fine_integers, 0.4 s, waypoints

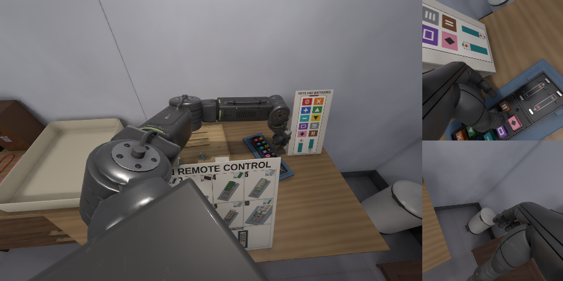R 505 -161 380, 0 0 -100, 100 0 0, 81, tips 13 -10 103, 18 89 104, 3 89 105, -11 90 102, -24 88 86. L 560 234 58, -33 -5 -94, -91 26 31, 14, tips 13 -20 104, 12 -58 105, 5 -36 62, -8 -34 55, -18 -33 49. Base. Head 53 49. Camera 101 62 600, 39 52 -76, 80 -61 0
50532,-16084,37952,-22222,-22191,23,8060,1254,-1028,10332,1775,8899,10427,330,8948,10526,-1055,8990,10218,-2367,8784,8576,56028,23430,5796,17339,-22392,-2435,1420,1284,-2031,10433,1243,-5824,10504,515,-3597,6187,-792,-3376,5534,-1809,-3258,4949,0,0,0,9204,8609

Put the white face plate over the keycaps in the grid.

50464,-16036,37984,-22232,-22197,5,8060,1253,-1026,10332,1776,8898,10428,330,8947,10526,-1056,8989,10218,-2368,8783,8577,56003,23437,6785,17323,-22385,-2446,1419,1250,-2007,10388,1232,-5787,10497,506,-3616,6218,-795,-3380,5467,-1809,-3258,5049,15,24,12,9202,8609
